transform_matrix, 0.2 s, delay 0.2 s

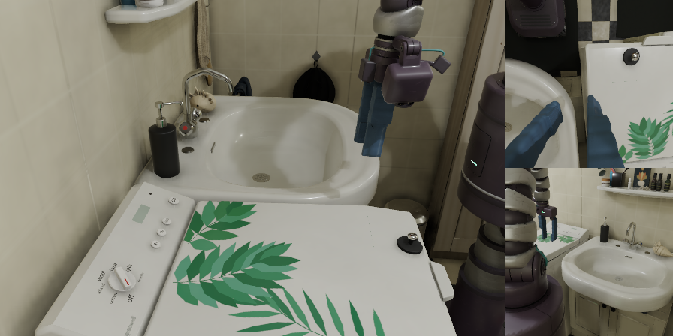R 465 320 1011, 8 10 -99, -13 99 8, 47. Camera 606 1110 1395, 10 -87 -48, -99 -11 -1
matrix: -0.988 -0.133 0.076 0.465 -0.125 0.988 0.095 0.320 -0.088 0.085 -0.993 1.011; gripper: 0.047

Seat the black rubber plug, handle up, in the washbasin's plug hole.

matrix: -0.982 -0.171 0.084 0.429 -0.158 0.977 0.140 0.407 -0.106 0.124 -0.987 0.979; gripper: 0.037
